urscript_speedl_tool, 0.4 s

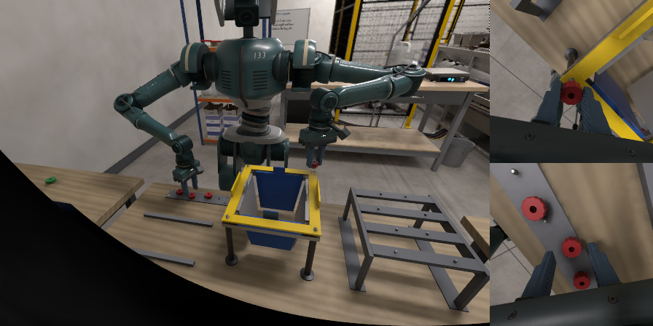R -242 562 731, 0 100 0, -47 0 -88, 44. L 218 389 638, -1 100 0, -94 -1 -35, 27. Base. Camera 613, -2 52 86, 100 4 0

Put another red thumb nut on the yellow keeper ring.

speedl(in_tool([0.000, -0.002, 0.054, 0.00, 0.00, 0.00]), a=5) # right
rq_move(154) # right
speedl(in_tool([0.000, 0.000, 0.000, 0.00, 0.00, 0.00]), a=5) # left
rq_move(255) # left
set_base([0.000, 0.000, 0.000])
